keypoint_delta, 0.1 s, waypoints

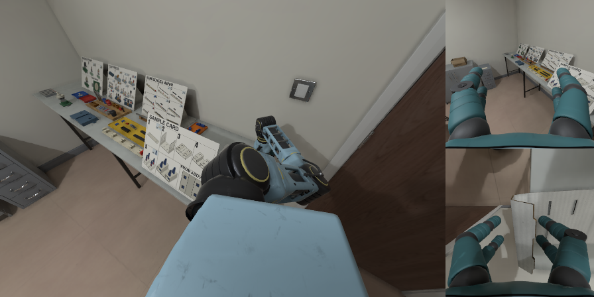R 203 591 525, 8 100 -4, -83 9 56, 58, tips 19 -37 131, 19 37 131, -19 36 131, -19 -37 131. L -421 124 -150, -48 7 88, 88 6 47, 112, tips 19 66 131, 19 -66 131, -19 -66 131, -19 66 131. Base. Head -80 44. Camera 641, 0 70 72, 100 0 0

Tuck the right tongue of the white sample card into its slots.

R503496499500502503491498506t500499500i500500500m500500500r500500500 L501500501497500500498500498t500500500r500500500 B500500500 E504500
